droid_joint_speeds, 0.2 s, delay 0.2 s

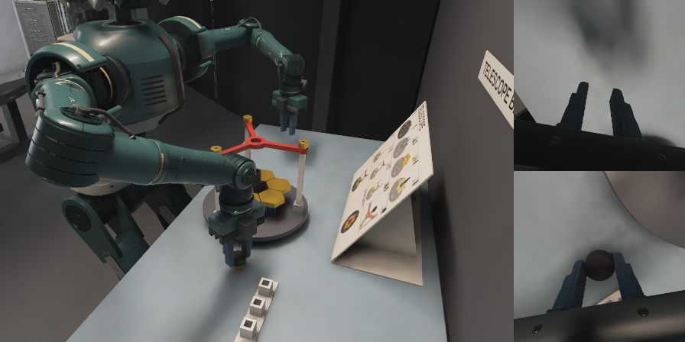R joints 98 47 -123 115 -98 64 98, 394 -211 834, 1 -2 -100, 49 87 -1, 34. L joints 98 76 -107 124 -94 81 -72, 358 318 910, 0 0 -100, 87 -50 0, 28. Torso joints 384. Base. Camera 622 -753 1382, -28 82 -50, 94 33 1

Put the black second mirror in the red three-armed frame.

[0.31, -0.05, 0.27, 0.18, 0.37, 0.36, 0.09, 1.00, 0.00, -0.01, 0.00, -0.01, 0.00, 0.00, 0.00, 0.74, 0.000, 0.000, 0.000, 0.00]
